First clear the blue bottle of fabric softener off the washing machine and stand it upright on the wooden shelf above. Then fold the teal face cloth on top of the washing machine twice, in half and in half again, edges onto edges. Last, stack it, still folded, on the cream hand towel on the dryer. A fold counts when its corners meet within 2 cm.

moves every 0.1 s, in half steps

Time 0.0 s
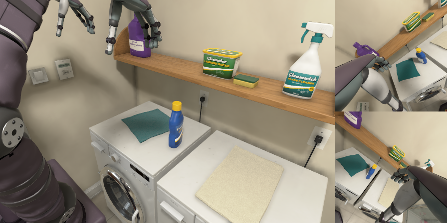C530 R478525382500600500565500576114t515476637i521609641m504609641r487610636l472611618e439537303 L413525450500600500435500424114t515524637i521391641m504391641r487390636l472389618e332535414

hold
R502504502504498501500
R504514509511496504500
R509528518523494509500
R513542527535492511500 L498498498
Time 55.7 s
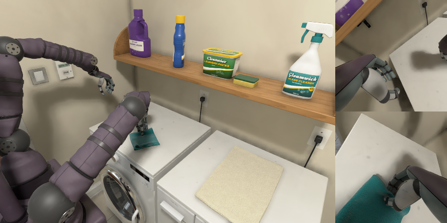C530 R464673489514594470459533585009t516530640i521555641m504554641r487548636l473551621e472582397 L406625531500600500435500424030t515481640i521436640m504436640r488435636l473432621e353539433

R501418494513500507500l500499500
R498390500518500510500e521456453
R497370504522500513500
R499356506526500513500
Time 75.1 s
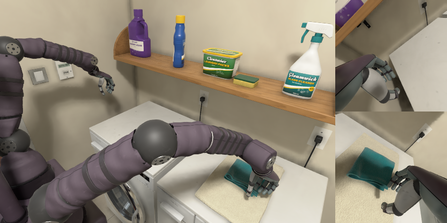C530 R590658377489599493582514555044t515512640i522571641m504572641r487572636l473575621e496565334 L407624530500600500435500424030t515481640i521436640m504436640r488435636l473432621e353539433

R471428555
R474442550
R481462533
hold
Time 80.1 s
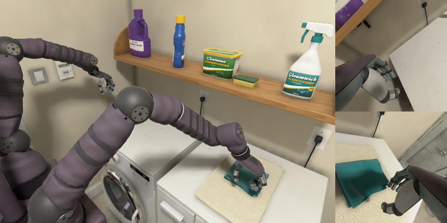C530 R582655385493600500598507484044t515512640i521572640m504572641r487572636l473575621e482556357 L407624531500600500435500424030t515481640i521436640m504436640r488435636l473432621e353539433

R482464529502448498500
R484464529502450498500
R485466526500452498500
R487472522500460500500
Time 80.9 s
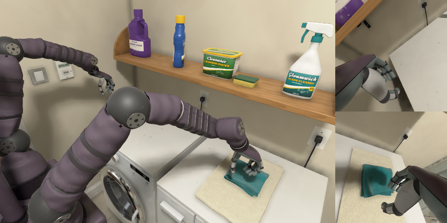C530 R579647392494600498597507524044t515512640i521572640m504572641r487572636l473575621e481552346 L407624531500600500435500424030t515481640i521436640m504436640r488435636l473432621e353539433

hold
hold
R505502497502506502500
R511506496501514506500
R522514494502526511500
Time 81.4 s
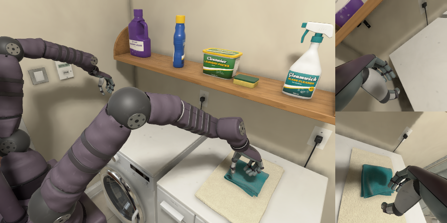C530 R580648391492600499598508521044t515512640i521572640m504572641r487572636l473575621e483553347 L407624531500600500435500424030t515481640i521436640m504436640r488435636l473432621e353539433

R528518493502536513500
R532524492503544515500
R534524491503546517500
R536524491503546517500
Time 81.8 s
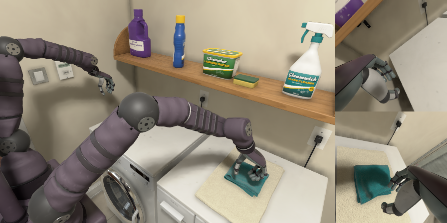C530 R584651391485599502599515501044t515512640i521572640m504572641r487572636l473575621e487558351 L407624531500600500435500424030t515481640i521436640m504436640r488435636l473432621e353539433

R536524491503546517500
R537524489503546517500
R536524491503546517500
R537524489503546517500
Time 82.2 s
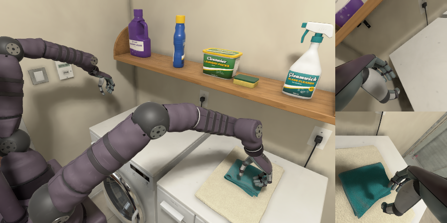C530 R590655389476597510593526475044t515512640i521572640m504572641r487572636l473575621e495571357 L407624531500600500435500424030t515481640i521436640m504436640r488435636l473432621e353539433

R534526491501546516500
R533528490501542515500
R526532491502536513500
R518532493502524509500
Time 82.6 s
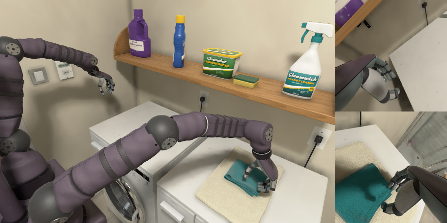C530 R595659389472595516584532457044t515512640i521572640m504572641r487572636l473575621e500580360 L407624531500600500435500424030t515481640i521436640m504436640r488435636l473432621e353539433

R509532496501514504500
R502530498
R498528498
R498524498
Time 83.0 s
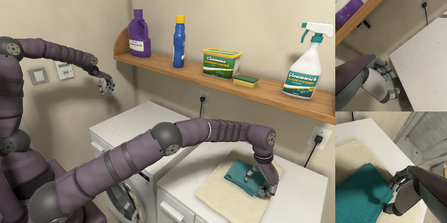C530 R596664388471594518581534452044t515512640i521572640m504572641r487572636l473575621e502586361 L407624530500600500435500424030t515481640i521436640m504436640r488435636l473432621e353539433

R498520498
R498512500
hold
Ri501500500
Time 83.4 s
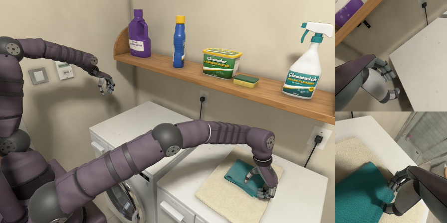C530 R596667388471594518581534452044t515512640i521572640m504572641r487572636l473575621e503587362 L407624531500600500435500424030t515481640i521436640m504436640r488435636l473432621e353539433

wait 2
Rm500500499
hold
R496500499500500502500
hold
R496502499m500500501
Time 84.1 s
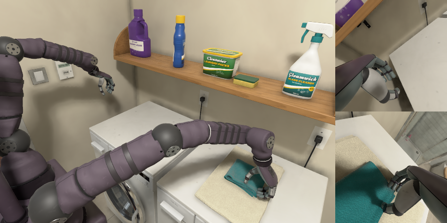C530 R596667388470594518580535452044t515512640i521571640m504572640r487572636l473575621e503587362 L407624531500600500435500424030t515481640i521436640m504436640r488435636l473432621e353539433

R495502497
R493502495
R489500492
R488500489i499500500
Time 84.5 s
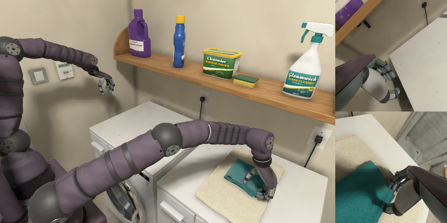C530 R595667388470594518581535452044t515512640i522571640m504571640r487572636l473575621e502586362 L407624531500600500435500424030t515481640i521436640m504436640r488435636l473432621e353539433

R486500489i499500501
R486500489m499500500
R486500489
R486498489
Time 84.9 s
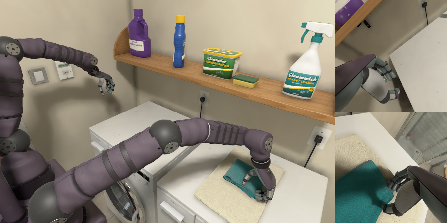C530 R593667386470594518580535452044t515512640i521571641m504571640r487572636l473575621e501583360 L407624531500600500435500424030t515481640i521436640m504436640r488435636l473432621e353539433

R486500489
R488500489
R487500491
R491500492
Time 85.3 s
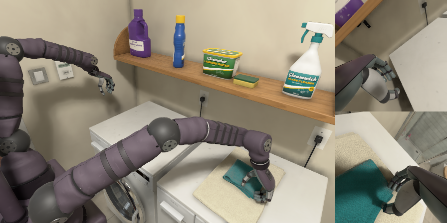C530 R592668385470594518581535452044t515512640i521571641m503571640r487572636l473575621e500580360 L407624531500600500435500424030t515481640i521436640m504436640r488435636l473432621e353539433

Ri500500499m501501500
R496500497
hold
Ri500501500
Rm500500501
hold
R496496499
R496490499
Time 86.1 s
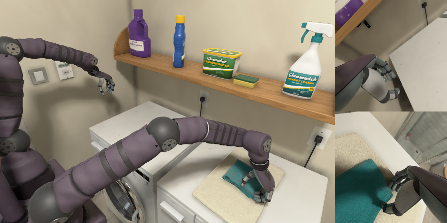C530 R591667385470594518580535452044t515512640i521572640m504571641r487572636l473575621e500580359 L407624531500600500435500424030t515481640i521436640m504436640r488435636l473432621e353539433

R496478499m499501500
R496462499500496498500
R491446502499490496500i500500501
R480434508498478489500
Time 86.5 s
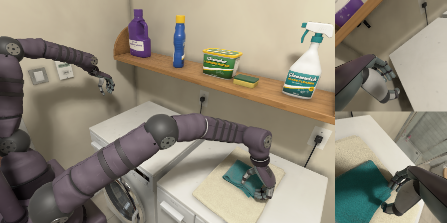C530 R591662385471594517582534454045t515512640i521572641m503572641r487572636l473575621e499577359 L407624530500600500435500424030t515481640i521436640m504436640r488435636l473432621e353539433

R471432513497468485500
R466440516497458483500i500499500m501499500
R463454513498454481500
R461466513498454481500
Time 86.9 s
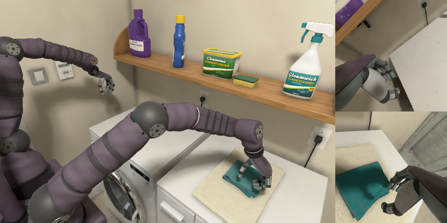C530 R586654387477597509593525473044t515512640i521571641m504571641r487572636l473575621e492566356 L407624531500600500435500424030t515481640i521436640m504436640r488435636l473432621e353539433

R461472511496454481500
R459472512496454481500
R461472513496454481500
R461474513498454481500
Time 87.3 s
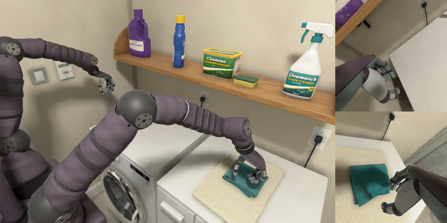C530 R581650388486599502599514496044t515512640i521571641m504571641r487572636l473575621e485556352 L407624531500600500435500424030t515481640i521436640m504436640r488435636l473432621e353539433

R464476509497458483500
R470482508498466487500
R476486506500476492500
hold
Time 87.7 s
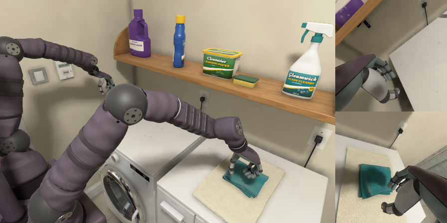C530 R577647390492600499599508514044t515512640i521571641m504571641r487572636l473575621e479551349 L407624531500600500435500424030t515481640i521436640m504436640r488435636l473432621e353539433

hold
R496496499500496498500
hold
hold
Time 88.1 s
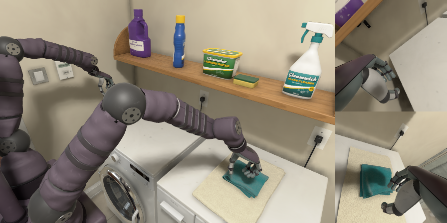C530 R577647390493600499598507516044t515512640i521571641m504571641r487572636l473575621e479550348 L407624531500600500435500424030t515481640i521436640m504436640r488435636l473432621e353539433

R498498500500500500500
R498500500500502500500
R497502504500510500500
R496506507500518498500
R495512513498530498500
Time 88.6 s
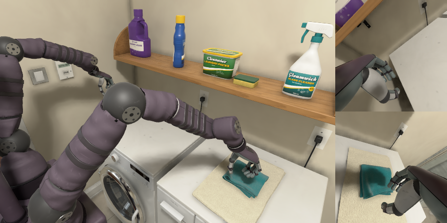C530 R577648391493600499599507511044t515512640i521571641m504571641r487572636l473575621e478550351 L407624531500600500435500424030t515481640i521436640m504436640r488435636l473432621e353539433

R494516519498538498500
R492518521499544496500
R491518523499548496500
R491518523499548494500e491518566
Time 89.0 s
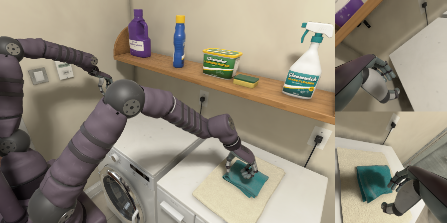C530 R576650394494600500599505491044t515512640i521571641m504571641r487572636l473575621e476552359 L407624531500600500435500424030t515481640i521436640m504436640r488435636l473432621e353539433

R493516525499548494500
R493518525497548495500
R491520525499548496500
R491520525499548496500
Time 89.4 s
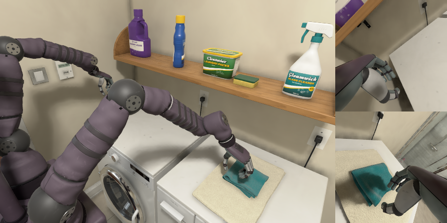C530 R575654398497600501592503462044t515512640i521571641m504571641r487572636l473575621e475557370 L407624531500600500435500424030t515481640i521436640m504436640r488435636l473432621e353539433

R491520523499548496500
R491522523499546496500
R492526521498542498500
R495532513498528498500
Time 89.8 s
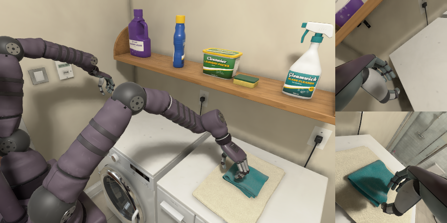C530 R574657401500600501582501443044t515512640i521571641m504571641r487572636l473575621e476561377 L407624531500600500435500424030t515481640i521436640m504436640r488435636l473432621e353539433

R496536507498516500500
R498536502
R498534500
R498528498
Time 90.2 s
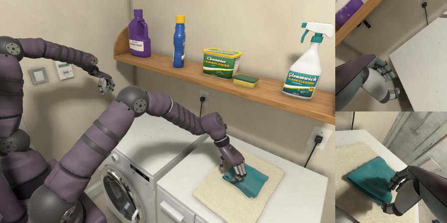C530 R574663403500600500578500437044t515512640i521571641m504571641r487572636l473575621e477565381 L407624531500600500435500424030t515481640i521436640m504436640r488435636l473432621e353539433

R498520498
hold
hold
R498502500
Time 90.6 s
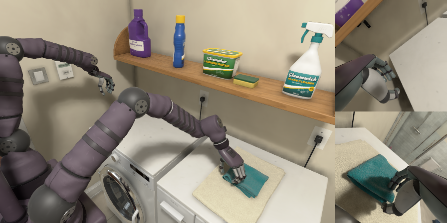C530 R574665402500600500578500437044t515512640i521571641m504571641r487572636l473575621e477567382 L407624531500600500435500424030t515481640i521436640m504436640r488435636l473432621e353539433

hold
hold
hold
R498498500t500509500i500490500m500491500r500491500l500492500
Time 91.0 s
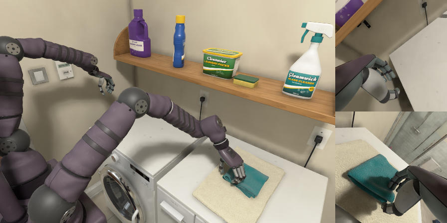C530 R574666403500600500578500437044t515512640i521571641m504571641r487572636l473575621e477567382 L407624531500600500435500424030t515481640i521436640m504436640r488435636l473432621e353539433

R496498501502500498500t500512500i500488500m500488500r500488500l500488500
R493498503t500502499i500498499m500499499r500493500l500493500
R491498502t501511498i500494498m500497499r500493500l500492500
R491498502t502523493i499487495m500493497r500494500l500494500
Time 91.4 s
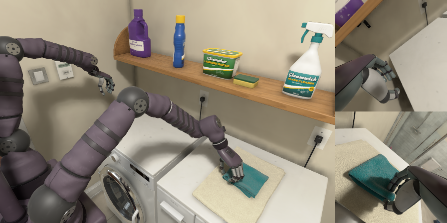C530 R573665403500600501578500437016t516529638i521558639m504562640r487559636l472561621e476566382 L407624531500600500435500424030t515481640i521436640m504436640r488435636l473432621e353539433

R493498503t503536488i499479493m500487496l500494500
R493498503t499496502i500501502m500498501r500501500l500501500
R493498503t500499502i500500501m500501501r500498500l500498500
R493498503t501507498i499494498m500499500r500497500l500497500
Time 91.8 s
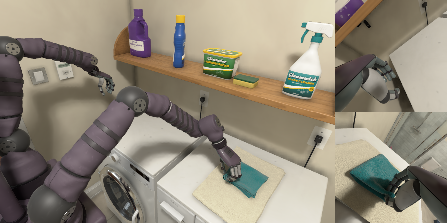C530 R572665404500600501578500437009t515533638i521556640m504558640r487557636l472560621e476566382 L407624531500600500435500424030t515481640i521436640m504436640r488435636l473432621e353539433

R493498503t501511497i500493498m500496499r500495500l500495500
Rt501505499i500496499m500498500r500497500l500496500
Rt501500501i500498500
Rt500499501r500498500l500498500
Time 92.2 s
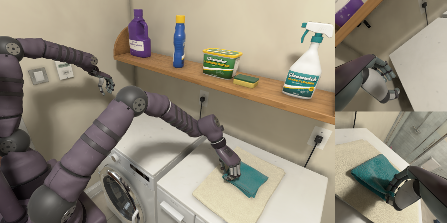C530 R572665404500600501578500437005t515535638i521554640m504556639r487552636l472554621e475566382 L407624531500600500435500424030t515481640i521436640m504436640r488435636l473432621e353539433

Rt500498501i500498500m500500501
Ri500499500l500499500
Rt500498500r500499500l500499500
Rt500499500i500499500m500499500r500499500l500499500
hold
Rt500499500
R501498496
hold
Ri500501500
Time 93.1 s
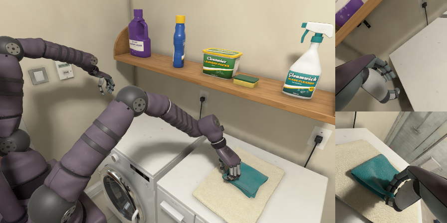C530 R572665404500600501578500437008t515531639i521554640m504555640r487550636l472553621e475566382 L407624531500600500435500424030t515481640i521436640m504436640r488435636l473432621e353539433

hold
hold
R496498499t500498500i500501500m500501500r500501500l500501500
R494498501t500493501i500506501m500506501r500508500l500508500
R491496504t500487501i500511501m500510501r501510499l500511500
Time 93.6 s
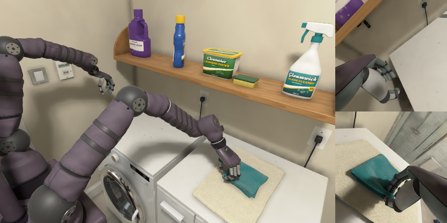C530 R571665404500600501578500437016t515528639i521558641m504559641r487555636l472557621e475566382 L407624531500600500435500424030t515481640i521436640m504436640r488435636l473432621e353539433

R491496504t500487500i500511500m500511500r500515500l500515500
R491496506t500491500r500511500l500511500
R491496506
R489494506i500501500
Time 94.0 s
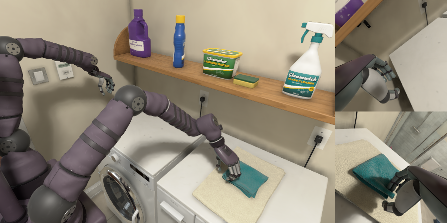C530 R570665406500600501578500437036t515516640i521567640m504568641r488568636l472570621e474565383 L407624531500600500435500424030t515481640i521436640m504436640r488435636l473432621e353539433

R489492506r500501500
R489486504
R491476502
R490456500
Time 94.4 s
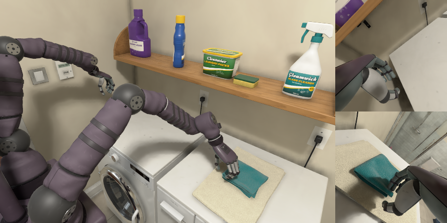C530 R568662407500600501578500437036t515516640i521567640m504568641r488568636l472570621e473563382 L407624531500600500435500424030t515481640i521436640m504436640r488435636l473432621e353539433

R487438495500498500500
R473422484500492500500
R456414473500484500500
R444420464500474500500
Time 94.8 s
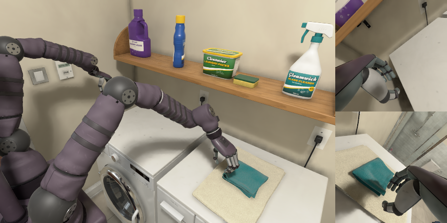C530 R563650404501600501582500443036t515516640i521567640m504568641r488568636l472570621e467553375 L406624531500600500435500424030t515481640i521436640m504436640r488435636l473432621e353539433

R439432459498464500500e450420413
R435446457498458502500e454426403
R435452457498454502500
R437456459500452502500
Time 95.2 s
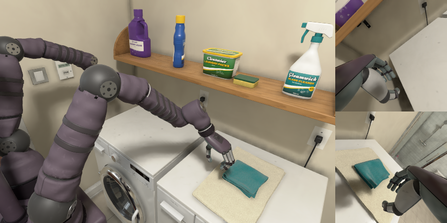C530 R554641397501600499593499463036t515516640i521567640m504568641r488568636l472570621e459542359 L407624531500600500435500424030t515481640i521436640m504436640r488435636l473432621e353539433

R440460462500454502500
R449468468500462502500
R462478476500474500500
R476486485500484500500
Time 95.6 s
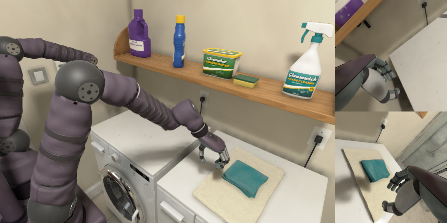C530 R547637393500600499598499479036t515516640i521567640m504568641r488568636l472570621e456538347 L406624530500600500435500424030t515481640i521436640m504436640r488435636l473432621e353539433

hold
hold
hold
hold
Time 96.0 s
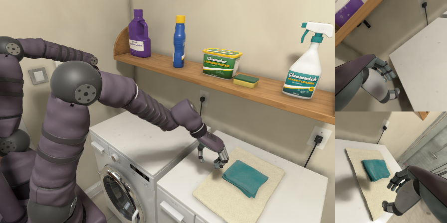C530 R547637393500600499598500481036t515516640i521567640m504568641r488568636l472570621e456537344 L407624531500600500435500424030t515481640i521436640m504436640r488435636l473432621e353539433

hold
hold
hold
hold
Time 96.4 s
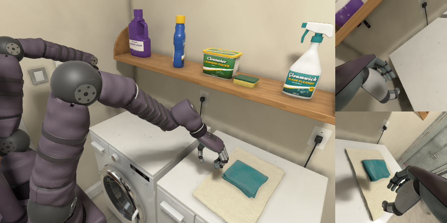C530 R547637393500600499598500481036t515516640i521567640m504568641r488568636l472570621e456537344 L407624531500600500435500424030t515481640i521436640m504436640r488435636l473432621e353539433

hold
hold
hold
hold
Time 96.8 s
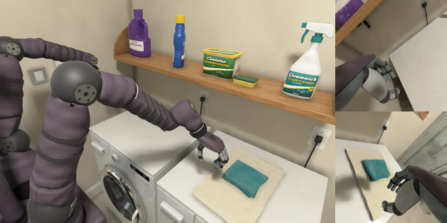C530 R547637393500600499598500481036t515516640i521567640m504568641r488568636l472570621e456537344 L407624531500600500435500424030t515481640i521436640m504436640r488435636l473432621e353539433

done
